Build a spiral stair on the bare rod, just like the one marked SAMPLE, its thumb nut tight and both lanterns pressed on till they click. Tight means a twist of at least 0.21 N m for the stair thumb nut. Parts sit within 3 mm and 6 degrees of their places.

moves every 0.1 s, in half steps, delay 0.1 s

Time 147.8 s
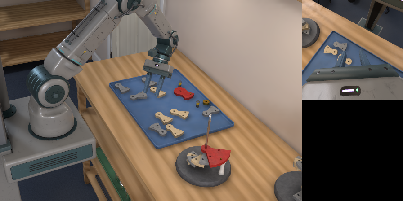C534 R507726595472582450413500549040e483618575

R460522567500538500500
R460524567500536500500
R461524569502536499500
R461522569502536499500
R461522569501536502500
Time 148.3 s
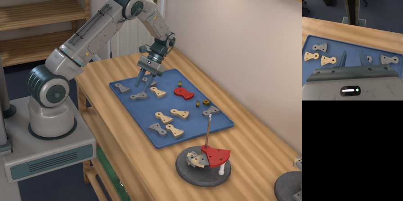C534 R496732614457582462434501575040e485625582

R463526565501534502500
R475536544502524499500
R490540522502512499500
R498532508
R499520503500502500500
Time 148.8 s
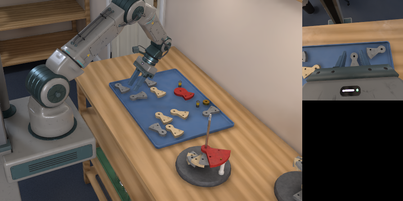C534 R488740627449582473454501589040e486632588

R500510500
R500506500
R500506500
R500504500
hold
